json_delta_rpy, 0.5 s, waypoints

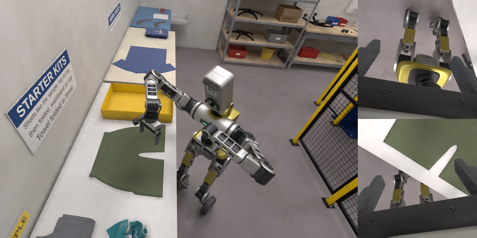R 445 -159 1201, 10 0 -100, 0 -100 0, 110. L 270 100 1141, -12 0 -99, 0 -100 0, 110. Base. Camera 913 372 2010, -58 -44 -68, -67 73 11

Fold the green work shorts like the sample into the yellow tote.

{"right": {"position": {"x": -3.8, "y": -0.6, "z": 1.3}, "rotation": {"roll": 0.0, "pitch": -0.3, "yaw": 0.0}}, "left": {"position": {"x": -3.5, "y": 0.3, "z": 1.0}, "rotation": {"roll": 0.0, "pitch": -0.3, "yaw": 0.0}}, "base": {"forward": 6.9, "left": -0.1, "turn_left": -5.2}}
